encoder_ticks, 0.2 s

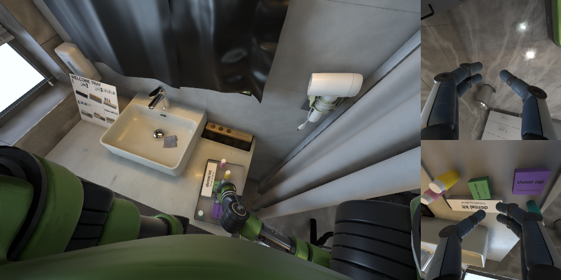R joints -68 -34 131 -47 -70 -95, 257 -17 920, 21 26 -94, -98 11 -19, 18, tips 0 -18 145, 12 17 147, -12 17 146. L joints 89 -19 98 -19 -94 -25, 47 479 743, 0 34 -94, -51 -81 -30, 30, tips 0 24 145, 12 -23 146, -12 -23 146. Torso joints 703. Base. Camera 96 6 1692, 49 5 -87, 9 -100 0
1269,1660,3538,1515,1247,968,18,0,-18,145,12,17,147,-12,17,146,3065,1827,3163,1831,977,1758,30,0,24,145,12,-23,146,-12,-23,146,703,0,0,2048

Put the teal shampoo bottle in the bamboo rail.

1130,1652,3596,1552,1142,1018,18,0,-18,145,12,17,147,-12,17,146,3065,1827,3163,1831,977,1759,30,0,24,145,12,-23,146,-12,-22,146,703,0,0,2048
